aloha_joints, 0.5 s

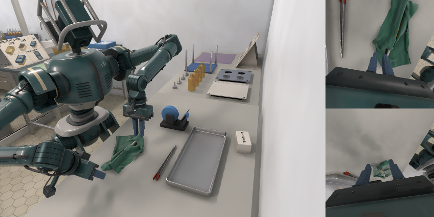R joints 69 67 -68 101 115 -84 -74, 416 -248 930, -15 55 -82, -96 -27 0, 50. L joints 111 15 -107 104 -74 67 9, 399 -19 953, 4 -12 -99, -96 -27 0, 15. Torso joints 353. Base. Camera 933 -485 1440, -57 67 -48, 77 63 -5
[1.940, 0.270, -1.872, 1.810, -1.284, 1.178, 0.151, 0.13, 1.203, 1.161, -1.192, 1.761, 2.012, -1.458, -1.288, 0.46, 0.353, 0.000, 0.000, 0.000]

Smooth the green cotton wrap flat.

[1.956, 0.152, -1.863, 1.779, -1.239, 1.245, 0.223, 0.13, 1.204, 1.160, -1.191, 1.763, 2.011, -1.457, -1.284, 0.46, 0.353, 0.000, 0.000, 0.000]
